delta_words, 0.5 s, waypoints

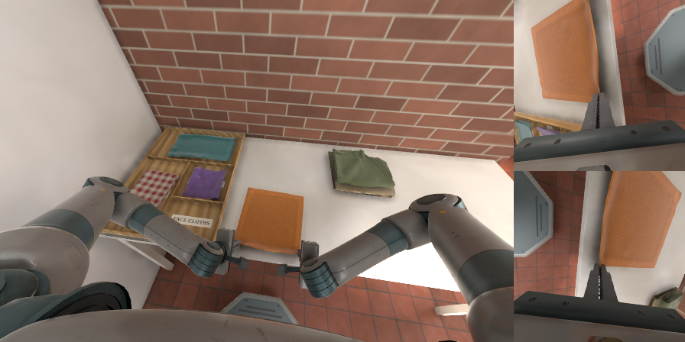R 170 749 212, 7 88 46, 12 -47 87, 3. L -79 745 248, 20 88 44, -12 47 -87, 3. Base. Head 8 50. Camera 1577, 0 77 64, 100 0 0

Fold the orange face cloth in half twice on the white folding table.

R left 2 up 21 near 15 tipnear 10 tipleft 1 open 27 L left 2 up 21 near 17 tipnear 10 ccw 1 tipleft 3 open 27 B500500500
